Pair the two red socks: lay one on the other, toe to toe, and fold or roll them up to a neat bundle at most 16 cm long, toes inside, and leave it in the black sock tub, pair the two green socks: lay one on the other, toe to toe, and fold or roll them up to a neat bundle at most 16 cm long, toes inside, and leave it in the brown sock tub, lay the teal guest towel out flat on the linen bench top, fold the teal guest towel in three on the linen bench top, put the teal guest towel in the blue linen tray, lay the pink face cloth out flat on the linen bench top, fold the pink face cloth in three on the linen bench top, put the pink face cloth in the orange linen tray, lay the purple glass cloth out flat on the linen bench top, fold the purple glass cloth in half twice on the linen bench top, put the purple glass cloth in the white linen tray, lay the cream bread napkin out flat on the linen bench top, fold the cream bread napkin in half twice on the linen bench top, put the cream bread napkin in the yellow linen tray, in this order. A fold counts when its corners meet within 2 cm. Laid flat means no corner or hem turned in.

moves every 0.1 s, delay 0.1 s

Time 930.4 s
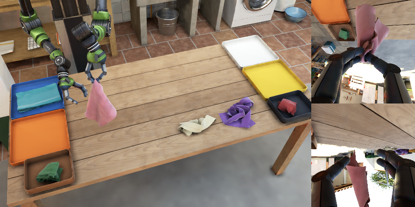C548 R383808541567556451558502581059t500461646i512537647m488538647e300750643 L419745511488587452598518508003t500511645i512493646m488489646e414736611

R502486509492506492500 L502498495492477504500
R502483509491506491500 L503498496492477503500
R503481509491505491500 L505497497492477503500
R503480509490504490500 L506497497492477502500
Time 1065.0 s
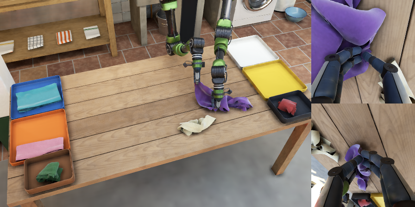C548 R557815582507597477508523597000t500491646i512504648m488504647e525818673 L585839552500600500511500401000t500507646i512488646m488491647e601778655

L499483506
L499487505
hold
L500495503
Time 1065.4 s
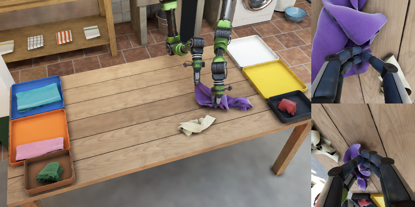C548 R557815582507597477508523597000t500491646i512504648m488504647e525818673 L585834554500600500510500401000t500507646i512488646m488491647e601780656

hold
hold
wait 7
R498503504501499501500
R496508508502498502500
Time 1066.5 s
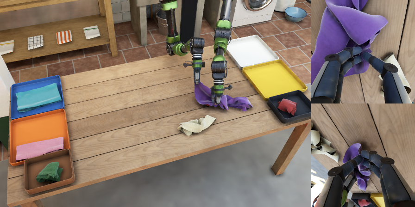C548 R557815582507597477508523597000t500491646i512504648m488504647e525818673 L584833554500600500510500401000t500507646i512488646m488491647e601780657

R492514512504497503500
R489519514505496503500
R486522516506495504500
R486524516506495504500
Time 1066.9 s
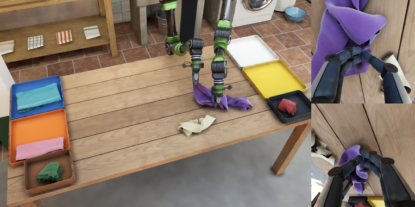C548 R555819584505598480505519598000t500491646i512504648m488504647e524819676 L584833554500600500510500401000t500507646i512488646m488491647e601780657

R486524516506495504500
R486525516506495504500
R486525515506495503500
R487526515506494502500
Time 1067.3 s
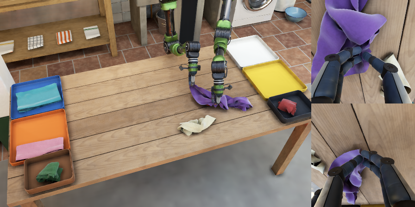C548 R550827589502599487499513599000t500491646i512504648m488504647e521820681 L584833554500600500510500401000t500507646i512488646m488491647e601780657

R487527514507494502500
R488527514507493501500
R489526512506493501500
R490524511505494500500
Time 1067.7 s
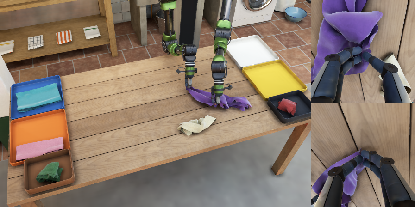C548 R545835594500600494492506600000t500491646i512504648m488504647e518821686 L584833554500600500510500401000t500507646i512488646m488491647e601780657

R492519509503495500500
R495515508502496500500
R497509506 L501499501
hold
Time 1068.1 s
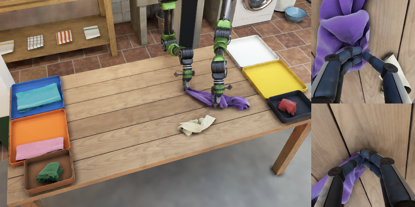C548 R543842596500600499486501599000t500491646i512504648m488504647e516822690 L584833555500600500510500401000t500507646i512488646m488490647e601780657

hold
hold
hold
hold
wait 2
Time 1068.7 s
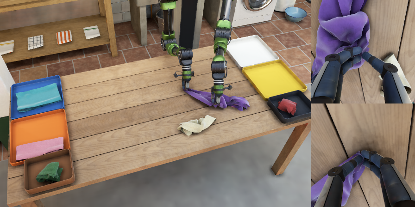C548 R542843597500600499485501599000t500491646i512504648m488504647e516822691 L584833554500600501510501401000t500507645i512489646m488489648e601780656

hold
R501493501499501500500 L503493502499498499500
R502484500498503500500 L506486504497496499500
R504472498496505499500 L510478508495494499500
R506464497494507498500 L514472511493492498500
R508459496492507497500 L519468515491491498500
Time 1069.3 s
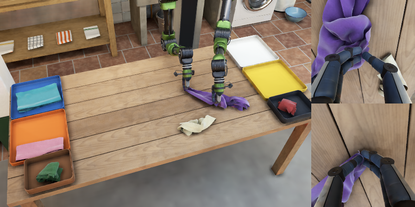C548 R543840597501600497487503599000t500491646i512504648m488504647e516822690 L586830555501600498513498401000t500507645i512489646m488489648e601783658

R510458496491507497500 L521467518491490498500
R511461496491505497500 L524468522491490498500
R512464496491503497500 L525469524491490499500
R513468496492502497500 L527473526492490499500
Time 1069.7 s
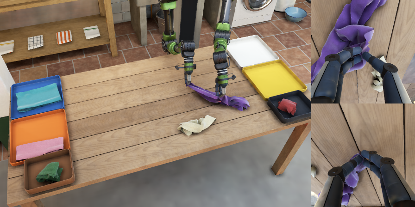C548 R545827595504599488495512599000t500491646i512504648m488504647e518821687 L592820560503599488523488404000t500507645i512489646m488490647e603791665

R513470497492501497500 L528475528492491499500
R514473498492501497500 L528476529493491499500
R514473498492501497500 L527477530492492499500
R515474498491500498500 L527477531492492499500
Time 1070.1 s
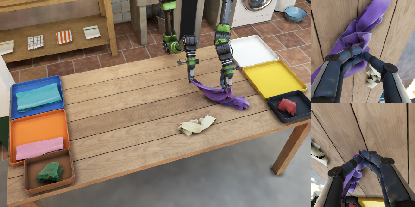C548 R549817593507598479497521598000t500491646i512504648m488504647e519821684 L600811568506598480533479408000t500507645i512488646m488490647e606799672

R515473498491500498500 L526478531492492499500
R516473498491500498500 L526479532492493499500
R518473499491499497500 L525480533492494499500
R519473499491499497500 L524481535492494499500
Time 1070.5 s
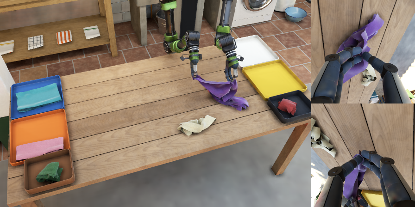C548 R554809592509595470498530595000t500491646i512504648m488504647e521820682 L609804577509595471540470414000t500507645i512488646m488490647e609805679

R520474499491499497500 L523481536492494499500
R521475499491499497500 L522481536492494500500
R521476500491499497500 L522482536492495499500
R522477501491500498500 L521483537492495499500
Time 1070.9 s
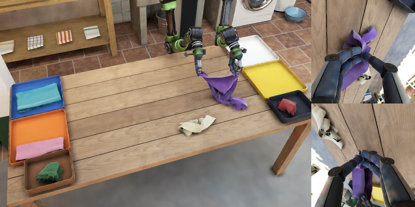C548 R561801591513591461498540592000t500491646i512504648m488504647e524820680 L616798588512592463546462420000t500507645i512488646m488490647e611810687

R523478501492500498500 L520484537491496499500
R523480501492500498500 L519485536492496499500
R522483501493500498500 L516487534492497499500
R518487502495500498500 L512489529494498499500
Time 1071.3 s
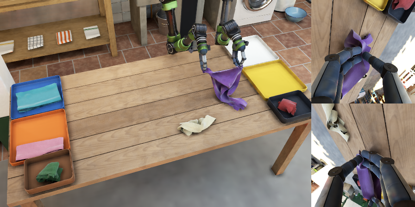C548 R568793591515587453499548588000t500491646i512504648m488504647e527819679 L623793600514588455549454426000t500507645i512488646m488490647e613815696

R514490502496500498500 L509492523495499499500
R509494502 L506494514
L503497508
hold
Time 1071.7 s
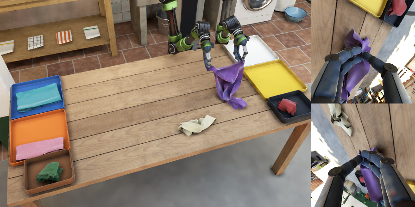C548 R573790591517584448500552585000t500491646i512504648m488504647e530818679 L626790607516585450550449430000t500507645i512488646m488490647e615817703

R500499501
hold
hold
hold
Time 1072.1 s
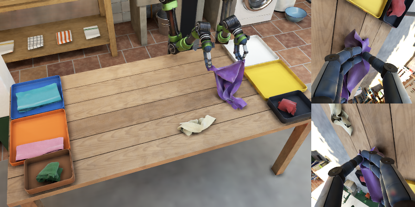C548 R574790591517584448500553585000t500491646i512504648m488504647e530818679 L626790608516585449550449430000t500507645i512488646m488490647e615818704

hold
hold
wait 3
R500497501 L500497501
R500494501e500495499 L500494501e500495499
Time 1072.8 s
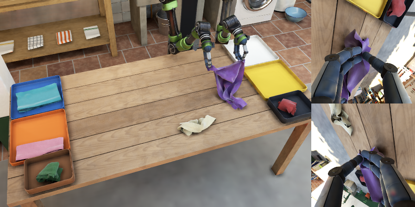C548 R574790591517584448500553585000t500491646i512504648m488504647e530818679 L626790608516585449550449430000t500507645i512488646m488490647e615818704

R500489501e500489500 L500489501e500489499
R500484501e500483500 L500484501e500483500
R499479501e499478500 L499479501e500478500
R499474501e500475499 L499474501e500474499
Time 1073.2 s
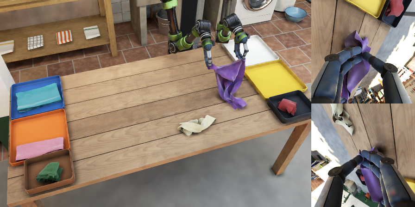C548 R574786591517584448500553585000t500491646i512504648m488504647e530816678 L626786608516585449550449430000t500507645i512488646m488490647e615815703

R499468501e502472497 L499469501e499472496
R500466501e503471496 L500467501e499471495
R500467501e503471496 L500467501e499471495
R500469501e502472498 L500469501e500471497
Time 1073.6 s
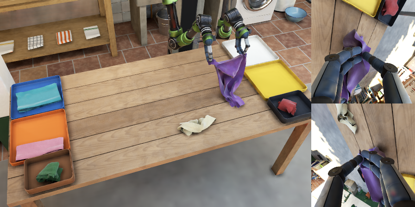C548 R573776591517584448500553585000t500491646i512504648m488504647e531807678 L626777608516585449550449430000t500507645i512488646m488490647e615807703

R500471501e501472499 L500470501e500472498
R500473501e500472500 L500472501e500472500
R500472501e500472500 L500472502e500472500
R500471501e500472500 L500471501e500472500
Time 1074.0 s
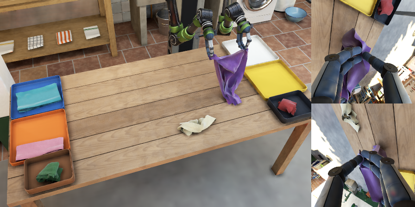C548 R574767591517584448500553585000t500491646i512504648m488504647e531798677 L626767608516585449550449430000t500507645i512488646m488490647e614797702

R499471501e500472500 L500472501e500472500
R499471501e500472499 L500471501e500472499
R499472501e500472500 L500472501e500472499
R500472502e500472500 L499472502e500472500
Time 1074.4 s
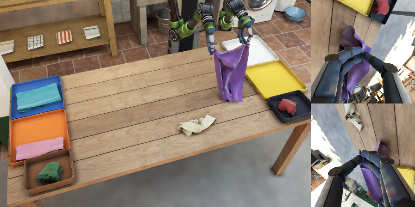C548 R574758591517584448500553585000t500491646i512504648m488504647e531789677 L626758608516585449550449430000t500507645i512488646m488490647e615789702

R500471502e500472500 L499471502e500472499
R500472502e500472500 L499472502e500472500
R500472501e500472500 L500472501e500472500
R500472501e500472500 L500472501e500472499
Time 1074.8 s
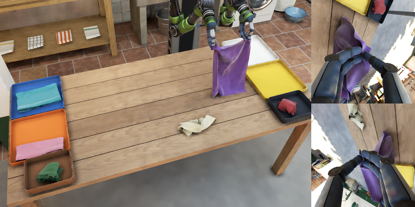C548 R574749591517584448500553585000t500491646i512504648m488504647e531780677 L626749608516585449550449430000t500507645i512488646m488490647e614780702

R500473501e500472500 L500472501e500472500
R499472501e500472500 L500472501e500472499
R499471501e500472499 L500471501e500472499
R499471501e500472499 L500472501e500472499
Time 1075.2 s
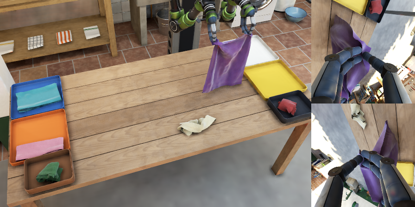C548 R574741591517584448500553585000t500491646i512504648m488504647e531772678 L626741608516585449550449430000t500507645i512488646m488490647e615771702

R500472501e500472500 L500472501e500472500
R500472501e500472500 L500472501e500472500
R500472501e500472500 L500472502e500472500
R500471502e500472499 L500471502e500472499
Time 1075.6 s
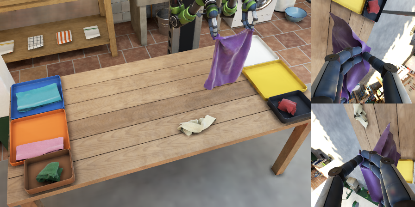C548 R574732591517584448500553585000t500491646i512504648m488504647e531763677 L626732608516585449550449430000t500507645i512488646m488490647e615762702

R500471502e501472499 L499471502e500472499
R500471502e500472499 L499471501e500472499
R499473501e499472501 L499474501e500472501
R499477501e497473504 L500477501e501473505
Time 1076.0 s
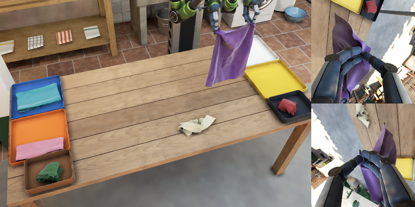C548 R574723591517584448500553585000t500491646i512504648m488504647e531754677 L626723608516585449550449430000t500507645i512488646m488490647e615753702

R499483501e497479504 L500483501e501479505
R500488501 L500488502
hold
hold
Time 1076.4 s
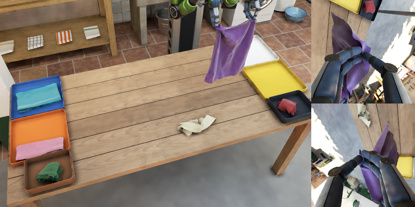C548 R574718591517584448500553585000t500491646i512504648m488504647e530747679 L626718608516585449550449430000t500507645i512488646m488490647e615746704

R500498501
hold
hold
hold
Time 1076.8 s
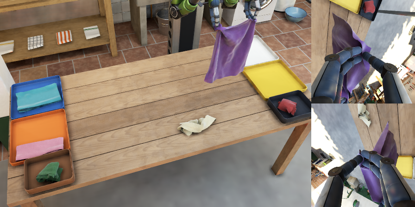C548 R574717591517584448500553585000t500491646i512504648m488504647e530746678 L626717608516585449550449430000t500507645i512488646m488490647e615745703

hold
hold
hold
hold
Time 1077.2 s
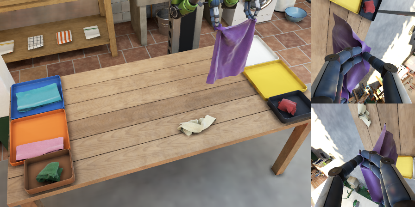C548 R574717591517584448500553585000t500491646i512504648m488504647e530746678 L626717608516585449550449430000t500507645i512488646m488490647e615745703

hold
hold
hold
hold
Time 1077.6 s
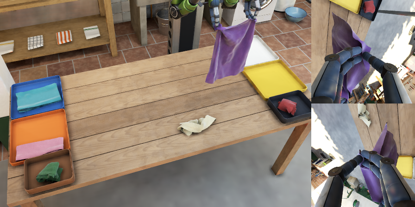C548 R574717591517584448500553585000t500491646i512504648m488504647e530746678 L626717608516585449550449430000t500507645i512488646m488490647e615745703

hold
hold
hold
hold
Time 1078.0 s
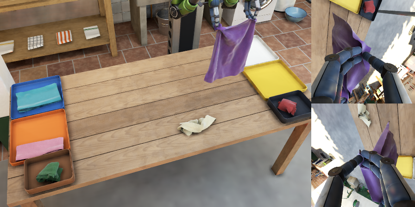C548 R574717591517584448500553585000t500491646i512504648m488504647e530746678 L626717608516585449550449430000t500507645i512488646m488490647e615745703

hold
hold
hold
hold
hold
